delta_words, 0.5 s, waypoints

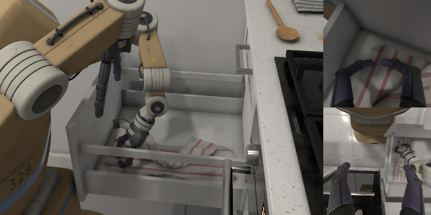R -114 411 691, -12 99 2, 15 0 99, 126, tips 0 -74 146, 0 74 147. L -139 787 890, -52 84 -15, -28 0 96, 17, tips 0 17 130, 0 -16 130. Camera 1245, 0 55 84, 100 0 0

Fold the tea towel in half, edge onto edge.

R right 0 tipaway 0 L left 9 down 8 near 2 close 14t500492500i500508500
